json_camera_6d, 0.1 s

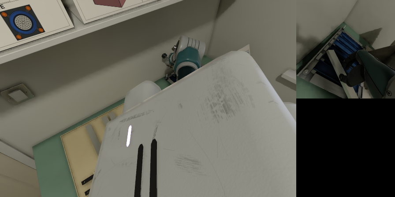R 228 -145 1081, 5 65 76, 82 -46 34, 21, tips 17 27 124, 24 63 125, 6 62 123, -10 42 57, -21 41 52. Base. Camera 1649, -7 -65 -76
{"arm": {"position": [0.228, -0.145, 1.081], "rotation": [-0.566, -0.603, 0.562, 0.823, -0.458, 0.337], "gripper": 0.021, "thumb": [0.017, 0.027, 0.124], "index": [0.024, 0.063, 0.125], "middle": [0.006, 0.062, 0.123], "ring": [-0.010, 0.042, 0.057], "little": [-0.021, 0.041, 0.052]}, "base": [0.000, 0.000, 0.000]}

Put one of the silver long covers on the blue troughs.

{"arm": {"position": [0.230, -0.142, 1.082], "rotation": [-0.566, -0.600, 0.566, 0.822, -0.462, 0.332], "gripper": 0.007, "thumb": [0.016, 0.034, 0.123], "index": [0.024, 0.064, 0.125], "middle": [0.007, 0.062, 0.124], "ring": [-0.010, 0.042, 0.059], "little": [-0.021, 0.041, 0.054]}, "base": [0.000, 0.000, 0.000]}
